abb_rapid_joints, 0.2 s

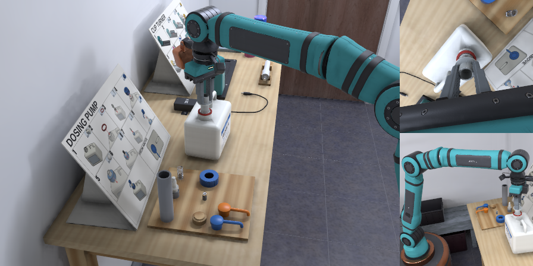R joints 15 15 76 0 88 7, 792 -193 200, 0 0 -100, 38 93 0, 24. Camera 297 756 815, 39 -72 -57, -88 -47 -1
MoveAbsJ [14.8,15.5,76.4,0.0,87.7,7.3], vmax, fine, tool0;
g_MoveTo 23.6;

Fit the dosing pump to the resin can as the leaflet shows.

MoveAbsJ [14.8,15.4,77.3,0.0,87.0,7.3], vmax, fine, tool0;
g_MoveTo 16.7;
